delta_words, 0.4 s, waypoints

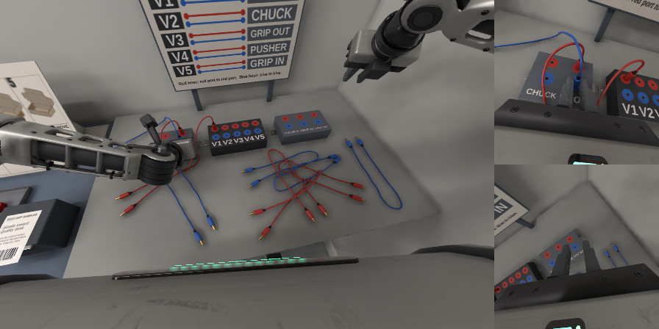R 274 233 417, 12 82 56, 98 0 -20, 24. L -211 398 342, -16 57 81, 98 0 20, 13. Base. Head -3 57. Camera 460, 0 84 54, 100 0 0

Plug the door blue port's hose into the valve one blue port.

R right 0 L up 2 near 1 open 10 B500500500 E500499
